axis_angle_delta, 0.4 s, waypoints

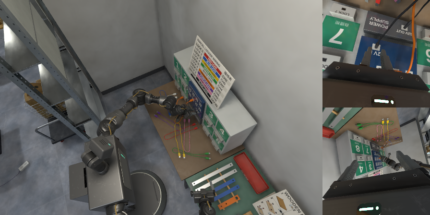R 541 -171 319, 18 80 -57, -98 22 0, 110. L 689 373 204, 70 11 -70, -16 99 0, 26. Base. Camera 378 -339 1643, 5 50 -86, 96 -26 -10

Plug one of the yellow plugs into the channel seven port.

right position: -0.1 0.0 0.1; rotation: -0.73 -0.53 0.44 0.5
left position: -3.7 -3.2 0.6; rotation: 0.02 0.10 -0.99 11.0
base: 0.0 0.0 0.0
